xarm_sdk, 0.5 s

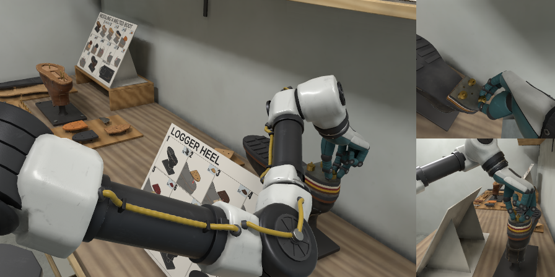R 462 -639 238, 0 -1 -100, 62 -78 0, 10, tips 16 34 124, 24 60 125, 6 57 125, -10 40 59, -21 40 54. Base. Camera -267 -396 658, 90 4 -44, 7 -100 4
arm.set_servo_cartesian([462.2, -639.3, 238.0, 179.8, 0.4, 38.4])
arm.set_gripper_position(86)
arm.move_thumb(15.8, 33.9, 124.1)
arm.move_index(23.8, 59.9, 125.3)
arm.move_middle(6.0, 57.2, 124.8)
arm.move_ring(-9.7, 40.1, 59.0)
arm.move_little(-21.1, 39.5, 53.6)
base.move(0.0, 0.0, 0.0)

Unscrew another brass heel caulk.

arm.set_servo_cartesian([461.7, -640.3, 238.3, 180.1, -0.2, 87.5])
arm.set_gripper_position(0)
arm.move_thumb(15.6, 45.5, 120.7)
arm.move_index(22.5, 53.0, 123.1)
arm.move_middle(5.9, 52.9, 123.0)
arm.move_ring(-9.8, 41.1, 56.9)
arm.move_little(-21.0, 40.3, 52.4)
